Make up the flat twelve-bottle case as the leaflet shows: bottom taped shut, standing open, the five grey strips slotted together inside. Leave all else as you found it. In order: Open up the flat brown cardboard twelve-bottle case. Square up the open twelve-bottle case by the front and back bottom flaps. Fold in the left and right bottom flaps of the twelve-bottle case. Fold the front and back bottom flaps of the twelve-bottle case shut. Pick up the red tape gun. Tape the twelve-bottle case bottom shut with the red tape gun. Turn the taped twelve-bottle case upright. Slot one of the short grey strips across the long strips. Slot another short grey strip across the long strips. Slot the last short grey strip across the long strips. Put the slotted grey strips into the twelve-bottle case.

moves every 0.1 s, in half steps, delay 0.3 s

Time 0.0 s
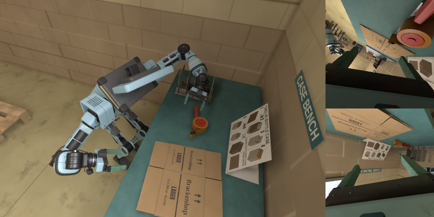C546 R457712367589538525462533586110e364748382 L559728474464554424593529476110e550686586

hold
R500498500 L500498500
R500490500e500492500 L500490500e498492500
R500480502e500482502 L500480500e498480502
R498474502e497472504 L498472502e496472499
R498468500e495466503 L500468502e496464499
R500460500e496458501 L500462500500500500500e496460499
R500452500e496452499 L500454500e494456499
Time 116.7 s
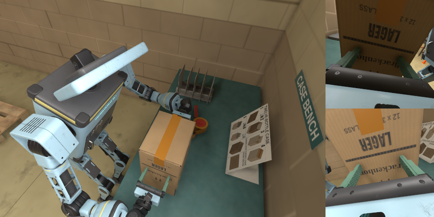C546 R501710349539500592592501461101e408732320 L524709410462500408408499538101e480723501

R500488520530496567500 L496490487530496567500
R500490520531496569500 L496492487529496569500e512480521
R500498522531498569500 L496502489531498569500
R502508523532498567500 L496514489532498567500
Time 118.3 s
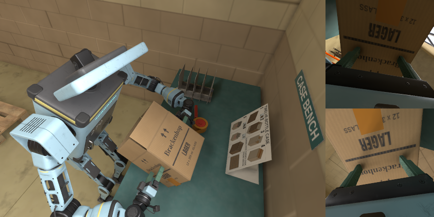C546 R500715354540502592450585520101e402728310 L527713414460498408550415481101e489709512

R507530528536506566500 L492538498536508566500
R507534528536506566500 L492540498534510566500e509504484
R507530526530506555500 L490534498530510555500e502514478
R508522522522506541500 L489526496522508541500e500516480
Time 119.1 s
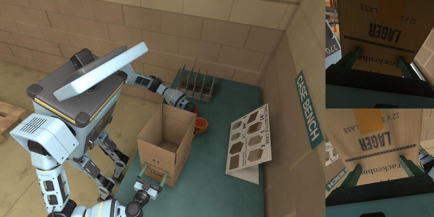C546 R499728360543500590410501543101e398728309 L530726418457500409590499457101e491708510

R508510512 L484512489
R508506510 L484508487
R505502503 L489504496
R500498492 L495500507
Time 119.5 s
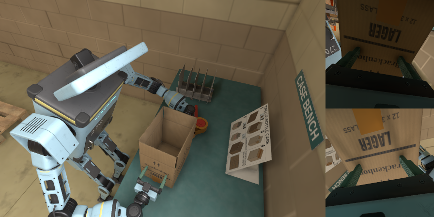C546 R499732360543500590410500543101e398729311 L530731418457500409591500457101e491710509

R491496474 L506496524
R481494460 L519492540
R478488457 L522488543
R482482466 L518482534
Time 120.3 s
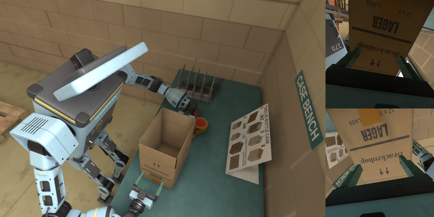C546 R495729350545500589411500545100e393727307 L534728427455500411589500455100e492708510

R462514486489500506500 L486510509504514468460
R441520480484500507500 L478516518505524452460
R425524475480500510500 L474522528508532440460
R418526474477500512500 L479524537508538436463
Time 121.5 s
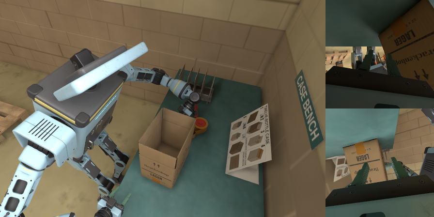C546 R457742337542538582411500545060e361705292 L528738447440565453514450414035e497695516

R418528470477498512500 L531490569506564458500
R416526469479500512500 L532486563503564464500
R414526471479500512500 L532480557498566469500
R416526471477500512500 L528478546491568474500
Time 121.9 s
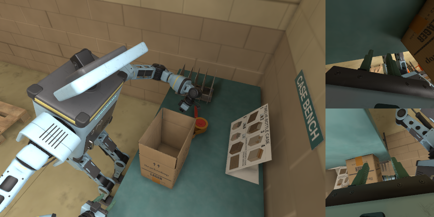C546 R439747330538555574411500545060e349687288 L533739463454587482459461417035e498689520

R416526469477500512500 L524476535486568479500
R414526469477500512500e441488560 L517476516475566483500
R418526470477500512500e443508574 L511476496465562489500
R433520477482500511500e453516570 L505478476455556491500
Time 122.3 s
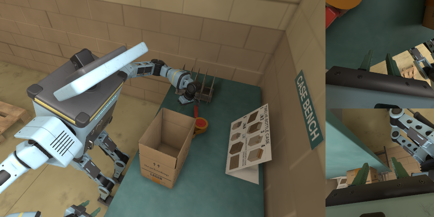C546 R421753323533570564411501545060e337678294 L539735475471596497417474451035e496683525

R452514484488500508500e469516555 L503474462445550491500
R475510491e484512531 L505468456443546487500
Re496506509 L508462459444542483500
R500502500500500502500 L510464469454534483500
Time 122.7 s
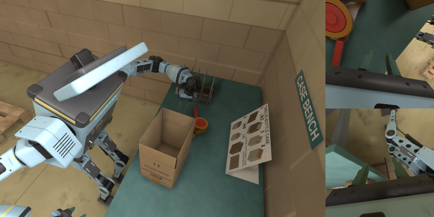C546 R405757318527581553411501545060e325677308 L541729472477595481403477501035e493679530

R500500500 L510472480466522485500
L504488489481512492500
hold
hold
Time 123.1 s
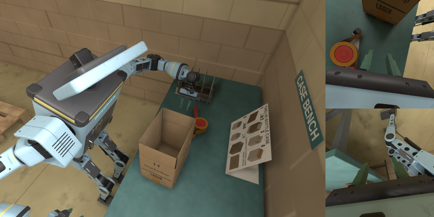C546 R403758317526582551411500545060e323679312 L543722465479586453406496534035e490677533

L500500500
R500498500 L500498500
R502488500498500498500e496504511 L502484500500500498500e498496500
R506470499e492500519 L502462498e495492495
R507456497498500498500e491492516 L500448498498500498500e492488488
R505450497500500498500e491486513 L502444498e491484484
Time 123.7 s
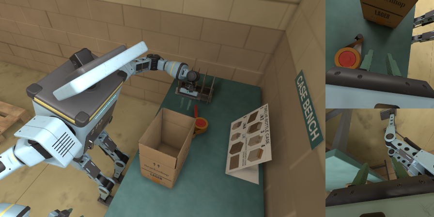C546 R403758317526582551411500545060e323679312 L544720464480584449407500537035e490678533

R500452500e490484510 L500450500e492484480
R498460502e491486506 L498464500502500500500e492486478
R493476503502500502500e493492505 L498486500502500502500e491490476
R491494502501500504500e497500504 L498506502503500505500e494504478
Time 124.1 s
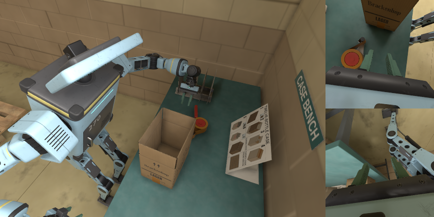C546 R404747316528582551411502545060e320677316 L544708464482584448407503537035e488674530

L498512502e498510489
R498502502
hold
hold
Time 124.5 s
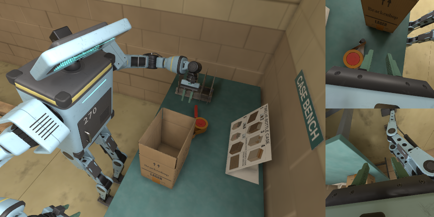C546 R403743317527582551411501545060e319676317 L544704464480584449407501537035e487673526

hold
B500502500
B500505500
B500508501
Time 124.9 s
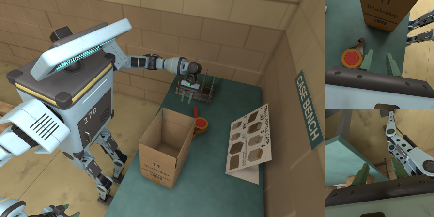C546 R403743317526582551411500545060e319676317 L544706464480584450407500537035e487674526

B500511501
B501515501
B501518501
B501521501
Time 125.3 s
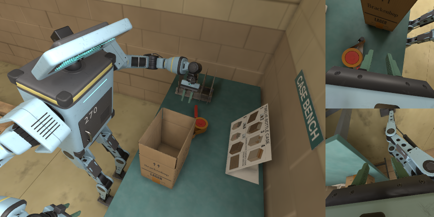C546 R403743318526582551411500545060e320676319 L544706466480584450407500537035e487674528

B501524501
B500526502
B500528502
B501530502
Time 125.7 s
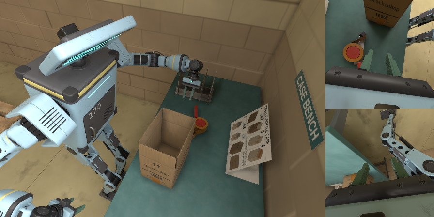C546 R407743325526582551411500545060e324676325 L547706473480584450407500537035e490674535

R500500500 B501533502
B501534502
B501536502
B501537502
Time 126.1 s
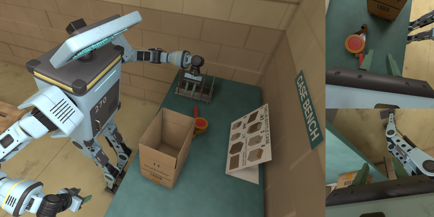C546 R412743337526582552410500544060e329676336 L552706485480584450407500536035e494674547

B501538502
B501538503
B501538503
B501538502
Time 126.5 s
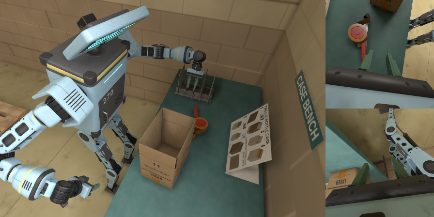C546 R420743353525582552410500544060e338676354 L558706503481584449407500536035e501674566

B501538502
B501538502
B501537502
B501535502
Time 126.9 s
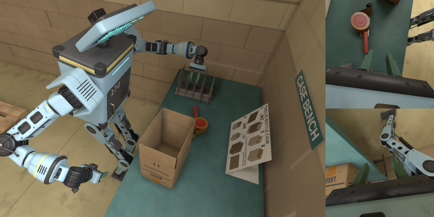C546 R426743367525582552410500543060e343676366 L564706518481584449406500535035e505674578

B501534503
B501532502
B501530502
B501527502
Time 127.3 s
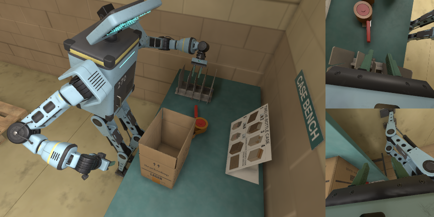C546 R433743383525582552409500542060e350676380 L570706534481584449406500534035e511674594

B501525502
B501523501
B501520501
B500517501
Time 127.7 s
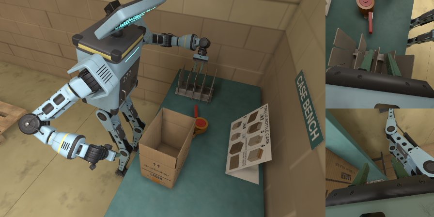C546 R439743395524582552409500542060e356676392 L574706547482584449406500534035e515674607

B500514501
L498498498 B500511501
B500507500
B500504500
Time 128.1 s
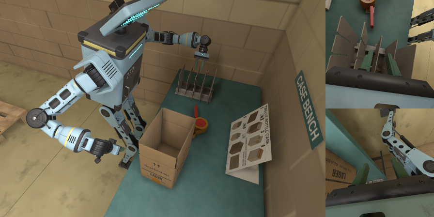C546 R442743403524582552409500541060e359676400 L578706556482584449406500533035e518674616

hold
hold
L499526496500500500495
L497554493500502500500
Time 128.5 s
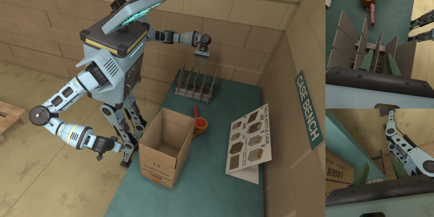C546 R444743407524582552409500541060e361676404 L578706560482584449406500533035e519674619

L499556496
L500546498
L498538500
L498534500
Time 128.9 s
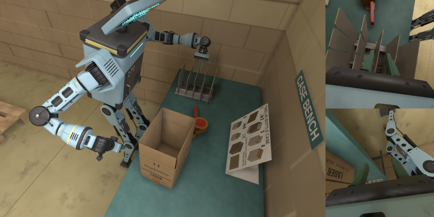C546 R444743407524582552409500541060e361676403 L578711559481584449406500534030e518676618

L500520500
hold
hold
L500500500500500500470
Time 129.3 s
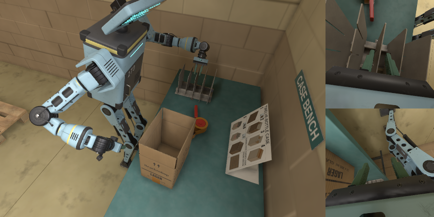C546 R444743407524582552409500541060e361676403 L578720558481584449406500534030e517679617

hold
hold
hold
hold
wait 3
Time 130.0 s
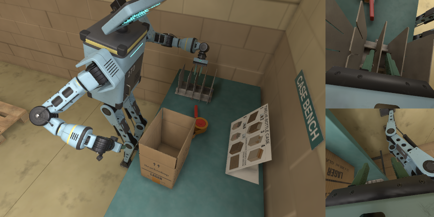C546 R444743407524582552409500541060e361676403 L578721558481584449406500534030e517679617

hold
hold
hold
hold
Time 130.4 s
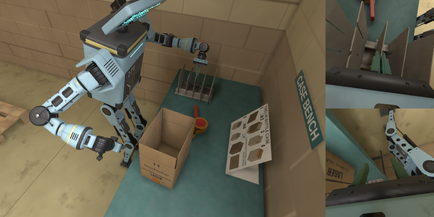C546 R444743407524582552409500541060e361676403 L579721558482584449406501534002e517679617

L500486500
L502470500
L504448501
L504428499
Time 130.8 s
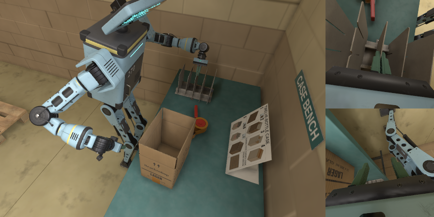C546 R444743407524582552409500541060e361676403 L579721558483584448406501534002e517679617

L502406498
L502392498
L502390500
L500390498e522452502
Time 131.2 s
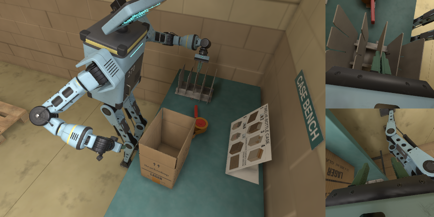C546 R444743407524582552409500541060e361676403 L579710558482584449406500534002e519676617

L500390500e521434508
L504394501500496500500e519428508
L514416501498480500500e508444510
L526444503498462500500e500466512
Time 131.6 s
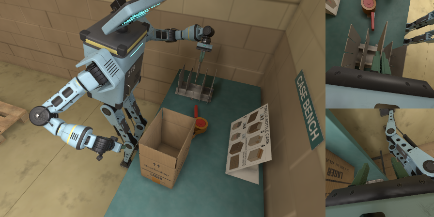C546 R444743407524582552409500541060e361676403 L579686558481584449406500534002e524667617

L538474505500448500500
L546494507500438498500
L547502509500434498500
L547502509500434498500
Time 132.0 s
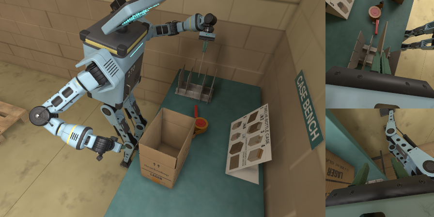C546 R444743407524582552409500541060e361676403 L582668558489584447402500520002e526655620

L547502511500434498500
L545502511500434498500
L544502513500434500500
L544502515500434500500
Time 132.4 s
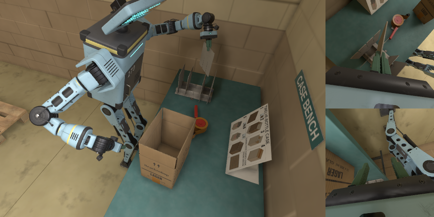C546 R444743407524582552409500541060e361676403 L592667560515584448404500472002e523654623

L544502515500432498500
L540502514500436498500
L533500511500448498500
L523500509500462500500
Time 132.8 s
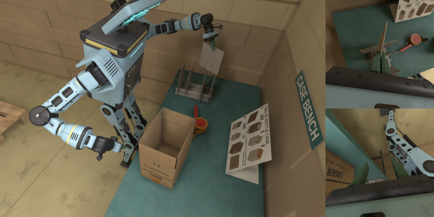C546 R444743407524582552409500541060e361676403 L604668564541584465435500424002e524654623

L511500504500480500500
L504500503500494500500
hold
hold
